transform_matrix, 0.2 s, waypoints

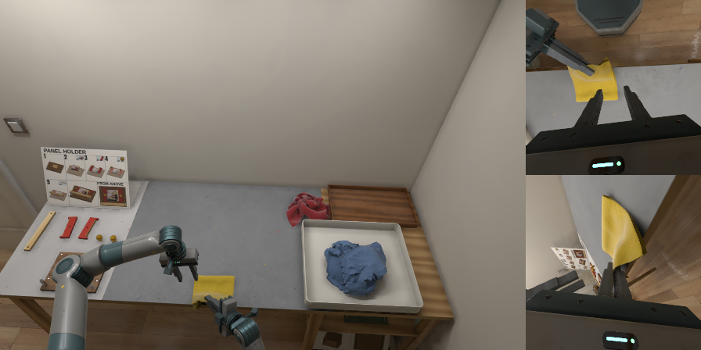R 523 1 52, 61 65 -46, -59 -1 -81, 5. L 569 78 137, 0 -9 -100, -10 99 -9, 50. Base. Camera -75 -227 1349, 71 3 -70, 5 -100 2
right matrix: 0.526 -0.593 0.610 0.523 -0.761 -0.007 0.649 0.001 -0.380 -0.805 -0.455 0.052; gripper: 0.005
left matrix: -0.995 -0.098 0.000 0.569 -0.098 0.991 -0.087 0.078 0.009 -0.086 -0.996 0.137; gripper: 0.050
base: 0.000 0.000 0.000

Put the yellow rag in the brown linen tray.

right matrix: 0.460 -0.728 0.509 0.540 -0.757 -0.022 0.653 -0.004 -0.464 -0.685 -0.561 0.081; gripper: 0.003
left matrix: -0.991 -0.132 0.005 0.572 -0.132 0.985 -0.108 0.110 0.009 -0.108 -0.994 0.162
